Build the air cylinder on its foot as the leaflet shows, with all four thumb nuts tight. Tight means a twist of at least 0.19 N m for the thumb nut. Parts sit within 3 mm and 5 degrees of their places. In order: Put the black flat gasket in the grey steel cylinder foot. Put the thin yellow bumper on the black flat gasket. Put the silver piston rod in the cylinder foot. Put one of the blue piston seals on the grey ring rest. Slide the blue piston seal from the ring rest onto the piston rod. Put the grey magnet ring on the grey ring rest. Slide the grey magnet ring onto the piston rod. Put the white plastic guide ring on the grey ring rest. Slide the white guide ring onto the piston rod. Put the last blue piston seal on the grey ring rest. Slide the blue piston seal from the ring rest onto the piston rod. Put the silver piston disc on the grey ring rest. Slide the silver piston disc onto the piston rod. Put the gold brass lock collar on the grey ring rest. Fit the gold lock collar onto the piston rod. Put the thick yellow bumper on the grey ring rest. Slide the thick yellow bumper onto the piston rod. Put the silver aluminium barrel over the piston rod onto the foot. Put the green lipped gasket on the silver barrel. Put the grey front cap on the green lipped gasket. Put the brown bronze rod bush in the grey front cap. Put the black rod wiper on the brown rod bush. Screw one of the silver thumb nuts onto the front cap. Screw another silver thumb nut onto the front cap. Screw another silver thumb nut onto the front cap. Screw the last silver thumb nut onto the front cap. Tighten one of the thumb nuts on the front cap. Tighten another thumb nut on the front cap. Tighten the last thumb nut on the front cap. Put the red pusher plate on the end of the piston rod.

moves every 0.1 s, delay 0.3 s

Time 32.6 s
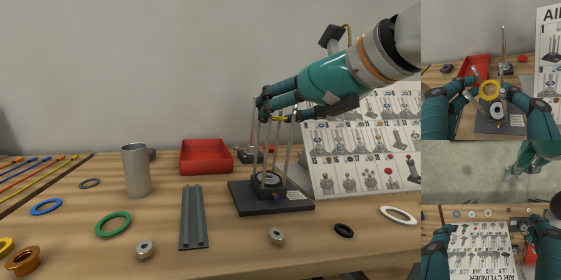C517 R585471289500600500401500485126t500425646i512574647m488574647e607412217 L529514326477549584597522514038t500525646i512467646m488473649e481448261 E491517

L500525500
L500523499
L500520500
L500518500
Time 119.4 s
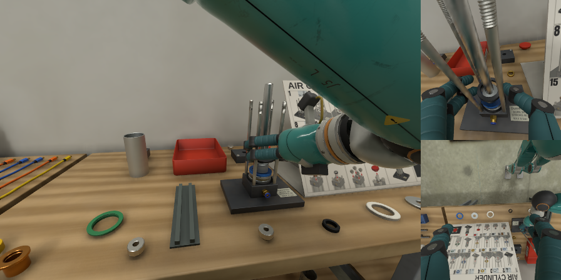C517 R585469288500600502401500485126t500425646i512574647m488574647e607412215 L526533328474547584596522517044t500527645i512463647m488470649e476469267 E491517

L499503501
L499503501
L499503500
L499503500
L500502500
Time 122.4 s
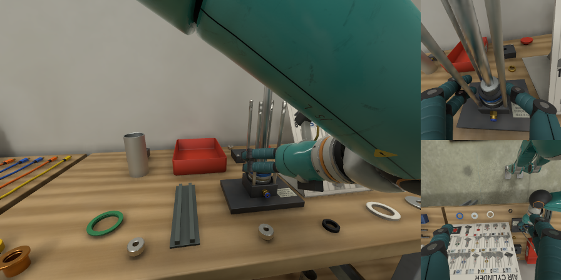C517 R585469288500600502401500485126t500425646i512574647m488574647e607412215 L525538326474547584596523517055t500533646i512458647m488465649e477472267 E491517

L506492485i500503499m500499499
L506491482i500505500
L506490480
L502489479
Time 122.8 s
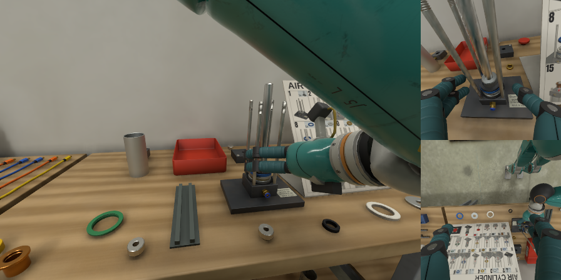C517 R585469288500600502401500485126t500425646i512574647m488574647e607412215 L527535321474547584596523517076t500546646i512451647m488454647e478469266 E491517

L495490481
L484490488i500501500
L473491495
L465492500
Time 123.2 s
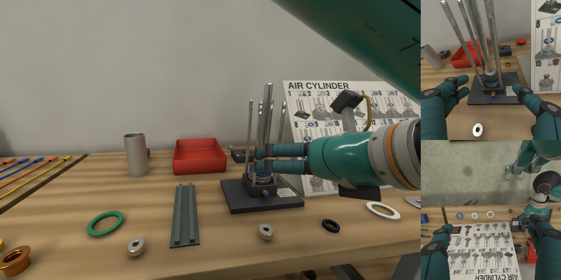C517 R585469288500600502401500485126t500425646i512574647m488574647e607412215 L528531312474547584596523516074t500546646i512454647m488455646e478465266 E491517

L461493504
L461492508
L462491510
L460490513
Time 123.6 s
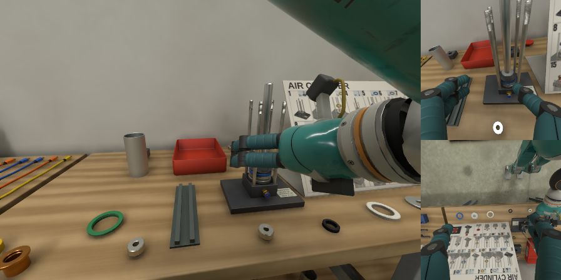C517 R585469288500600502401500485126t500425646i512574647m488574647e607412215 L514527311474547584596523516074t500546646i512455647m488455646e467459270 E491517

L458489516
L457490520
L457492523
L459492525
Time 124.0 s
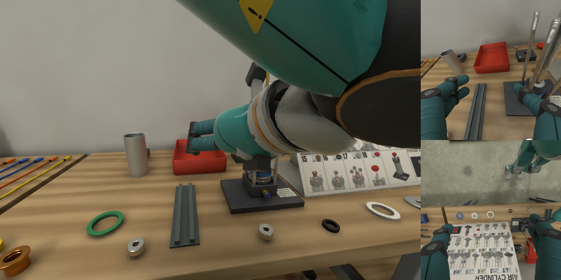C517 R585469288500600502401500485126t500425646i512574647m488574647e607412215 L496523317474547584596523516074t500546646i512455647m488455646e450452273 E491517

L461492526
L465492525
L468494524
L472494522
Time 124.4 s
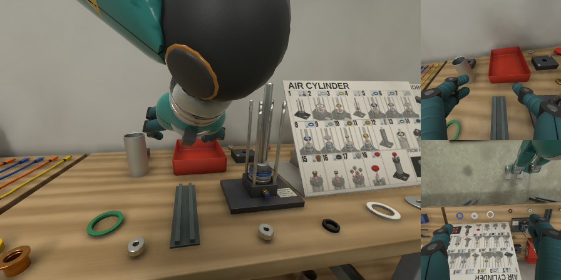C517 R585469288500600502401500485126t500425646i512574647m488574647e607412215 L478519327474547584596523517074t500546646i512455647m488455646e433447272 E491517

L477495520
L482495517
L485496514
L491497508
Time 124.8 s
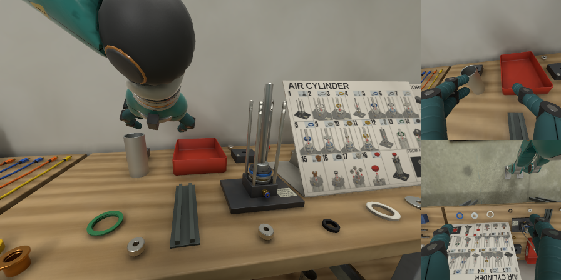C517 R585469288500600502401500485126t500425646i512574647m488574647e607412215 L466517337474547584596523517074t500546646i512455647m488455646e423445270 E491517

hold
hold
L501500500
hold
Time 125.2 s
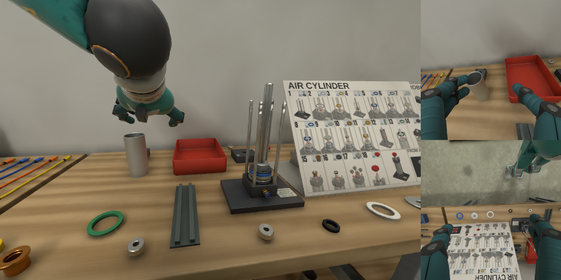C517 R585469288500600502401500485126t500425646i512574647m488574647e607412215 L462516341474547584596523517074t500546646i512455647m488455646e420445269 E491517

B501502500
B501505500
B502510500
B502514500
B503518500
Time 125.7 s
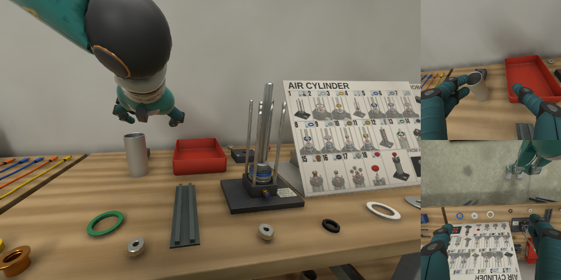C517 R585469288500600502401500485126t500425646i512574647m488574647e606412215 L462515341474547584596523517074t500546646i512455647m488455646e419445269 E491517

B503521500
B504524500
B504528500
B505531500
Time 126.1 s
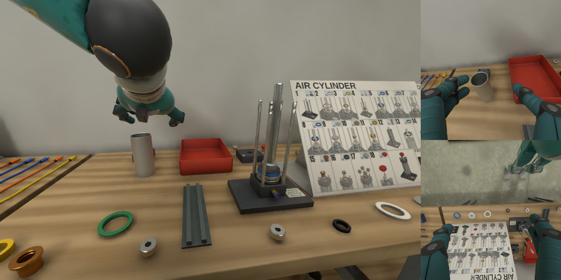C517 R585469288500600502401500485126t500425646i512574647m488574647e606412215 L462515341474547584596523517074t500546646i512455647m488455646e419445269 E491517

B505533500
B505534500
B505536500
B506537500
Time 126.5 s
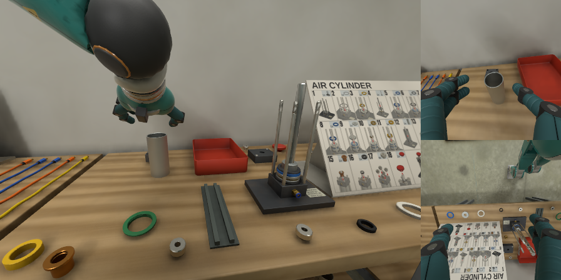C517 R585469288500600502401500485126t500425646i512574647m488574647e605412215 L462515341474547584596523517074t500546646i512455647m488455646e418445269 E491517

B506538500
B506538501
B506538501
B506537500
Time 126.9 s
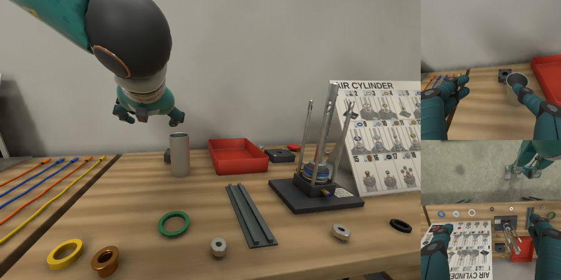C517 R585469288500600502401500485126t500425646i512574647m488574647e605412215 L462515341474547584596523517074t500546646i512455647m488455646e418445269 E491517

B505536500
B505534500
B505533500
B505531500
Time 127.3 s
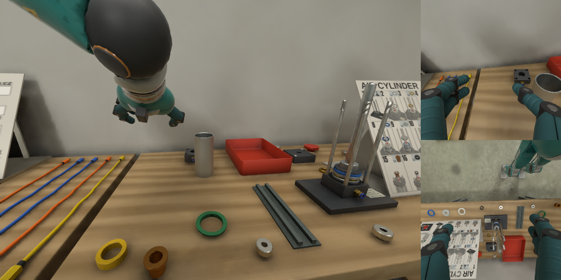C517 R585469288500600502401500485126t500425646i512574647m488574647e605412215 L462516341474547584596523517074t500546646i512455647m488455646e418445269 E491517

B504528500
B504524500
B504521500
B503518500
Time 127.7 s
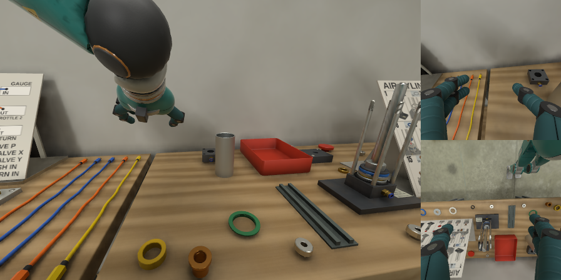C517 R585469288500600502401500485126t500425646i512574647m488574647e606412215 L462516341474547584596523517074t500546646i512455647m488455646e419445269 E491517

B502514500
B501510500
B501506500
hold
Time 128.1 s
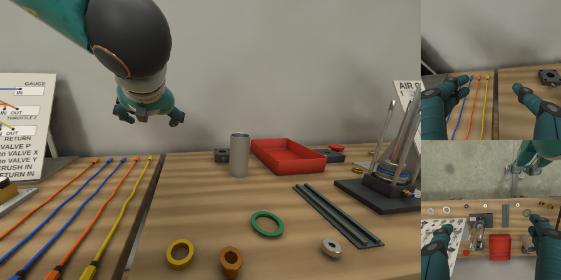C517 R585469288500600502401500485126t500425646i512574647m488574647e607412215 L462516341474547584596523517074t500546646i512455647m488455646e420445269 E491517

hold
hold
hold
hold
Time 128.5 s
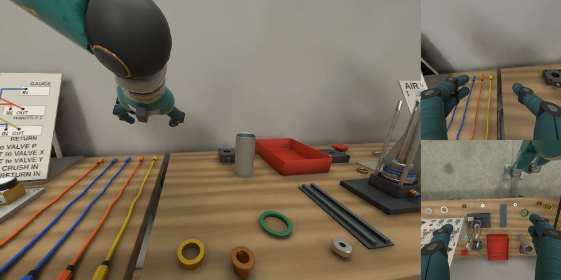C517 R585469288500600502401500485126t500425646i512574647m488574647e607412215 L462516341474547584596523517074t500546646i512455647m488455646e420445269 E491517

hold
hold
R501501500t500501500i500499500m500499500
R507506501500499500500t500509500i500491500m500491500e511508502
